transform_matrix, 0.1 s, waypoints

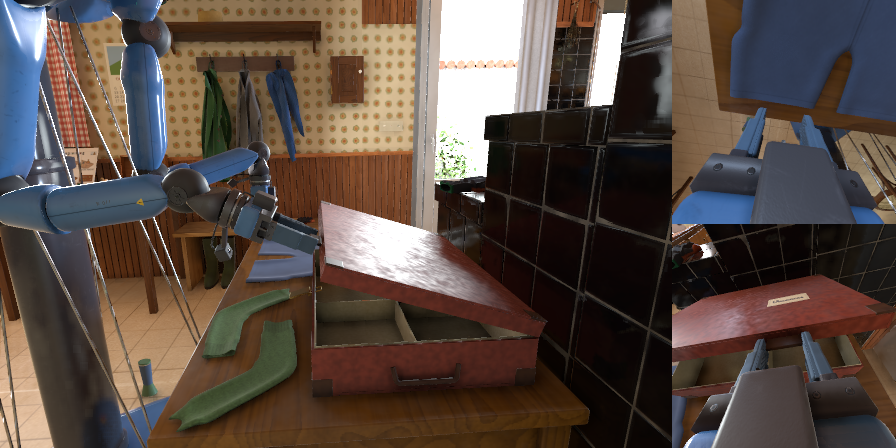R 486 -228 203, 91 0 -42, 0 -100 0, 50. L 321 358 101, 0 0 -100, 0 -100 0, 50. Base. Camera 502 -858 388, 5 97 -24, 100 -6 -2
right matrix: 0.417 -0.002 0.909 0.486 0.000 -1.000 -0.002 -0.228 0.909 0.001 -0.417 0.203; gripper: 0.050
left matrix: 1.000 -0.003 -0.002 0.321 -0.003 -1.000 -0.003 0.358 -0.002 0.003 -1.000 0.101; gripper: 0.050
base: 0.000 0.000 0.000

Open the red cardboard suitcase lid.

right matrix: 0.383 0.004 0.924 0.508 0.005 -1.000 0.002 -0.227 0.924 0.003 -0.383 0.250; gripper: 0.040
left matrix: 1.000 -0.003 -0.002 0.322 -0.003 -1.000 -0.003 0.358 -0.002 0.003 -1.000 0.101
